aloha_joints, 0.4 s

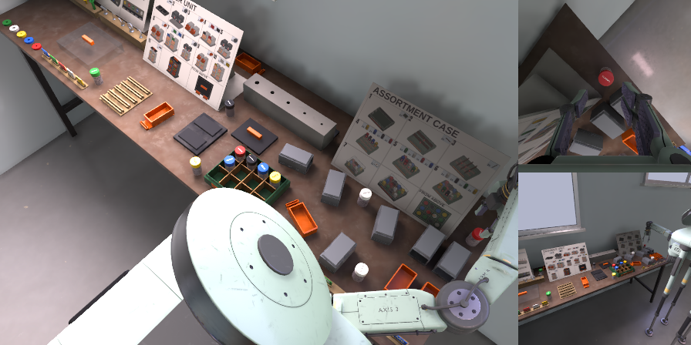R joints 56 103 -83 65 -80 102 53, 799 -241 125, -1 1 -100, -68 -73 0, 56. Torso joints 587. Base. Camera 0 -131 1143, 41 37 -83, 67 -74 0
[0.981, 1.800, -1.447, 1.127, -1.400, 1.786, 0.925, 0.46, 0.587, 0.000, 0.000, 0.000]

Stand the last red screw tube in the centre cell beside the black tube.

[0.977, 1.784, -1.467, 1.106, -1.426, 1.757, 0.919, 0.46, 0.587, 0.000, 0.000, 0.000]
